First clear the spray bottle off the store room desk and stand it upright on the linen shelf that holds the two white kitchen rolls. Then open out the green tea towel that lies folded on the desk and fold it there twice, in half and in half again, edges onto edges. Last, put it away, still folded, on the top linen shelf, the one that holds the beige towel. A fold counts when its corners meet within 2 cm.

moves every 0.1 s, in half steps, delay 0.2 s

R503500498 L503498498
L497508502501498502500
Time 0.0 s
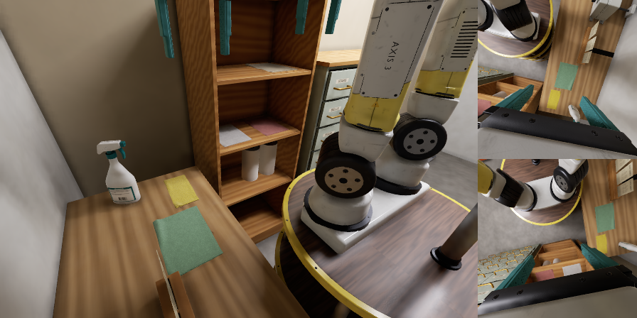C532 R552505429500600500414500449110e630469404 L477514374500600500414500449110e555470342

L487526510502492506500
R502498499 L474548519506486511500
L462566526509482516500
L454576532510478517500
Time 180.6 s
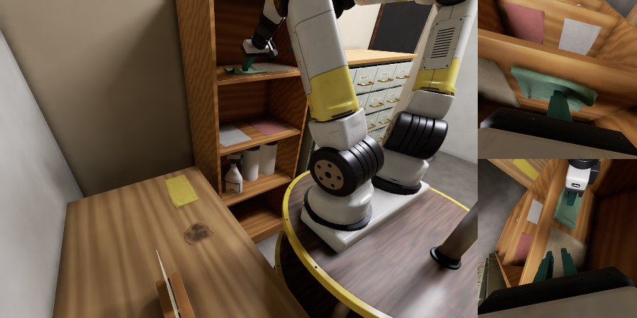C532 R559525525439575527432433531020e648479431 L505543512465574557415500448000e529479385

L517500465500496500500
L518502464500496500500
L519502466499494498500
L519502466499494498500
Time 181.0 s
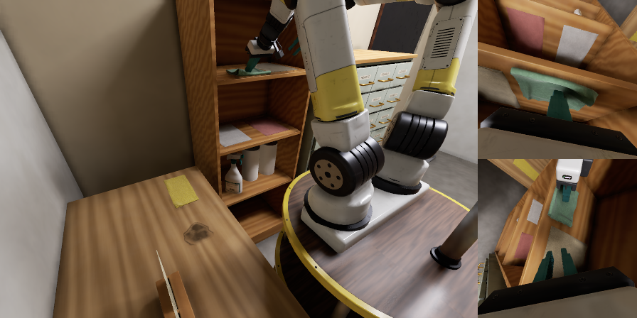C532 R559525525439575527432433531020e648479431 L509544505463574556416500445000e533476379

L517502470
L514500472498496501500
L510502480
L506502488499498498500
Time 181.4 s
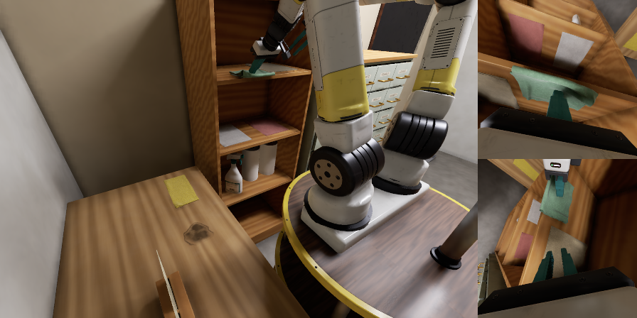C532 R559525525439575527432433531020e648479432 L513544499461574555418500443000e536474374

L502502493
hold
hold
hold
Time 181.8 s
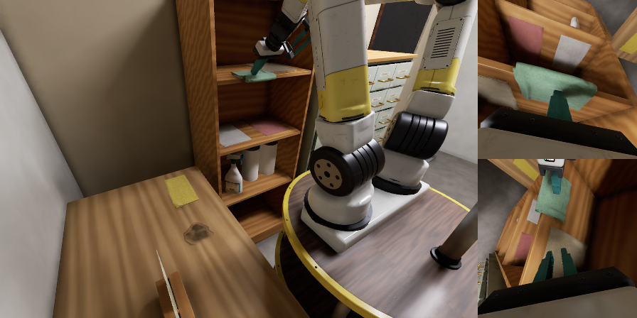C532 R559525525439575527432433531020e648479432 L514544497461574554419500441000e537474374

hold
R503500488509494498535e508500494 L501482494
R506500478519486496500e516496481 L503466490498502501540
R510498470525480494500 L502464486497508510540
R511498467531478492500 L500472480496512515540
R511502467531478492500e492480442 L499480478496514518540
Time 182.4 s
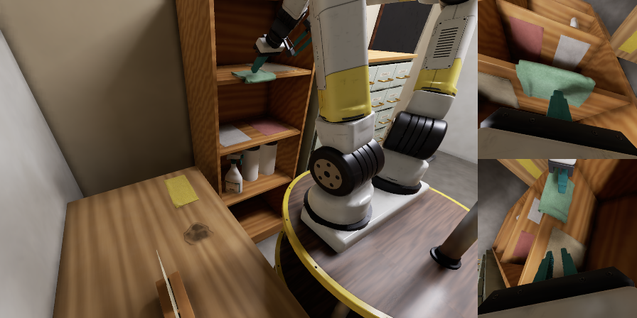C532 R559525522439573530429432520020e650477426 L514539496460574554418498443000e538473371

R509502468527478493500e490484450 L500490480495512516540
R508502474524480492500e501492464 L500496483496512515540
R508504477524482492500e525502479 L501496484496512515500
R506504471530478490500e547510490 L500496480495514516500
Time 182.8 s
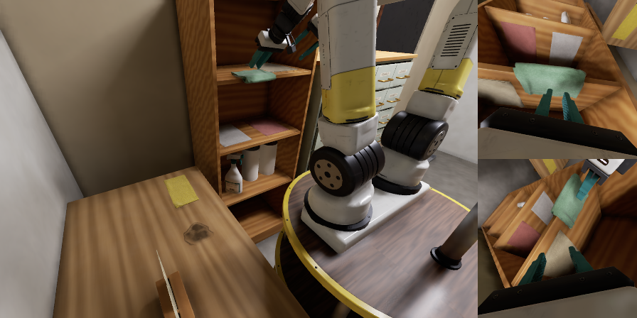C532 R561526516438570536424436492055e649474415 L514536492457571556414486451047e540472366

R504506465538472487500 L501496477494518522500
R503508463544468482500 L499496471492520526500
R499510466546468481500 L499494471493520528500
R497512470545470480500 L499496471493520528500
